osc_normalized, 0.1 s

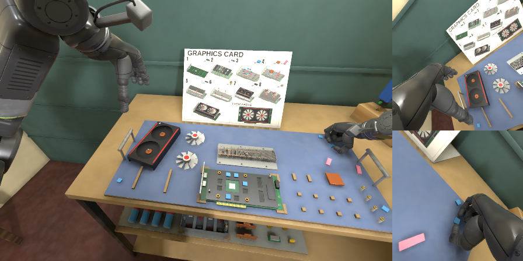R 670 -415 6, 0 0 -100, 97 26 0, 11, tips 18 29 106, 18 66 107, 6 43 74, -10 40 66, -22 39 60. L 488 208 303, 0 0 -100, -100 0 0, 96, tips 15 12 123, 21 -106 124, 4 -106 125, -13 -107 122, -28 -104 102. Base. Camera 147 12 516, 73 12 -68, 14 -99 -2

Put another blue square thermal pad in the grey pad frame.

[0.000, 0.000, 0.000, 0.000, 0.000, 0.000, 0.85, -0.002, 0.020, 0.000, 0.001, -0.016, -0.001, 0.000, 0.000, 0.000, 0.000, 0.000, 0.000, 0.000, 0.000, 0.000, 0.000, 0.000, 0.000, 0.000, 0.000, 0.000, -1.00, 0.000, 0.000, 0.000, 0.000, 0.000, 0.000, 0.000, 0.000, 0.000, 0.000, 0.000, 0.000, 0.000, 0.000, 0.000, 0.000, 0.000, 0.000]
